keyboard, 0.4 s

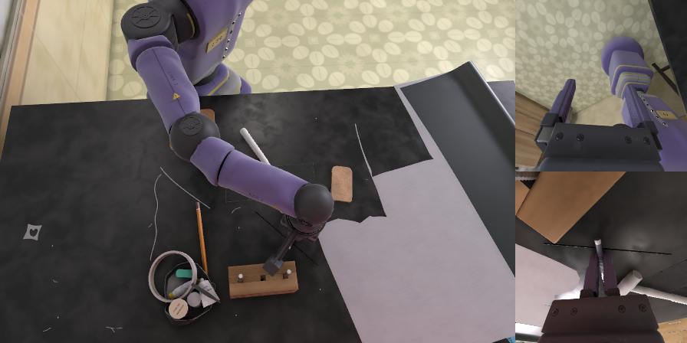R 111 716 182, 0 100 0, -88 0 47, 6. L 277 529 692, 0 100 0, -64 0 -77, 68. Camera 728, 5 92 40, 100 -5 0

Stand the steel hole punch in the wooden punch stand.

R> r11 x1 L> s1
